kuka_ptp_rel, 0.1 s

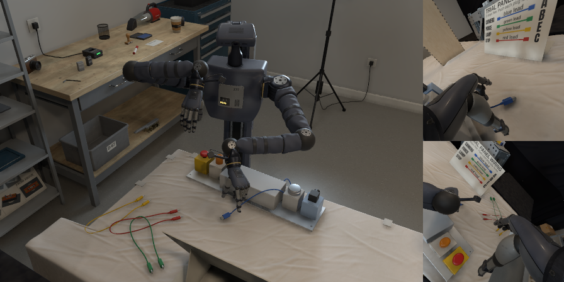R joints 115 34 -81 123 82 -97 88, 435 -73 282, 0 0 -100, 100 0 0, 96, tips 15 -12 123, 21 106 124, 4 106 125, -13 107 122, -28 104 102. L joints 74 29 -83 98 28 -94 117, 632 130 61, 31 -12 -94, -69 -71 -14, 72, tips 15 12 123, 16 -106 124, 6 -43 77, -10 -40 66, -21 -39 59. Torso joints 548. Base. Camera 1715 355 1081, -80 -23 -55, -27 96 0

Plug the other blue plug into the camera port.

L: PTP_REL {A1 0.70, A2 -0.21, A3 -0.46, A4 -0.92, A5 1.67, A6 0.29, A7 -0.54}
L: GRIP(56.8)
L: SET_thumb({thumb_x 0.0, thumb_y -6.0, thumb_z 0.9})
L: SET_index({index_x -0.4, index_y 6.0, index_z 0.8})
